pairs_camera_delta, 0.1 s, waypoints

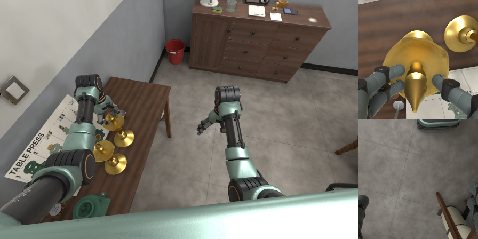R 165 45 772, 0 54 84, -100 8 -5, 126, tips 0 -75 146, 12 74 147, -12 74 147. L -333 -6 814, -1 54 84, -44 76 -48, 35, tips 0 27 145, 12 -25 147, -12 -26 147. Base. Camera 1693, 0 -54 -84

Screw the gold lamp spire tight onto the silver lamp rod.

R: position x=+0 y=+0 z=-1 rotation rx=+0.1 ry=+0.0 rz=+0.0 | L: position x=+0 y=+0 z=+0 rotation rx=+0.2 ry=-15.8 rz=-24.9 grip=-1 thumb thumb_x=+0 thumb_y=-1 thumb_z=+0 index index_x=+0 index_y=+0 index_z=+0 middle middle_x=+0 middle_y=+0 middle_z=+0 | base forward=+0 left=+0 turn_left=+0.0
